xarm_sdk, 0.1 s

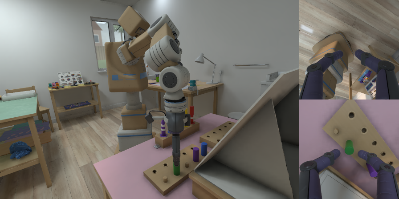R 205 -710 81, 0 0 -100, 16 99 0, 34, tips 0 -26 146, 0 25 147. L 398 274 197, 0 0 -100, 91 -42 0, 23, tips 0 20 146, 0 -20 147. Base. Camera 139 -1101 364, -1 97 -25, 100 -1 -6
right.set_servo_cartesian([204.6, -709.5, 81.4, 179.9, -0.2, 170.7])
right.set_gripper_position(231)
right.move_thumb(0.0, -25.7, 145.8)
right.move_index(0.0, 25.2, 146.6)
left.set_servo_cartesian([398.1, 273.7, 197.0, -179.8, -0.1, 65.5])
left.set_gripper_position(153)
left.move_thumb(0.0, 19.7, 146.0)
left.move_index(0.0, -19.5, 146.9)
base.move(0.0, 0.0, 0.0)

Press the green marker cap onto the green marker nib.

right.set_servo_cartesian([205.4, -708.7, 64.5, 180.0, -0.1, 170.7])
right.set_gripper_position(216)
right.move_thumb(0.0, -23.7, 145.8)
right.move_index(0.0, 22.7, 146.5)
left.set_servo_cartesian([398.1, 273.5, 197.0, -179.8, 0.0, 65.5])
left.set_gripper_position(157)
left.move_thumb(0.0, 20.5, 146.0)
left.move_index(0.0, -20.5, 146.8)
